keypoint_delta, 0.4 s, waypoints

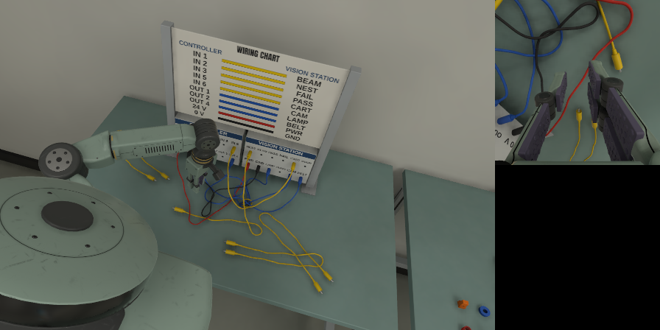R -57 932 721, -9 99 9, -63 1 -77, 24. Base. Camera 1041, 9 75 66, 99 -12 0

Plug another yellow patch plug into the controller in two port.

R441543464477500495511499478 B500500500
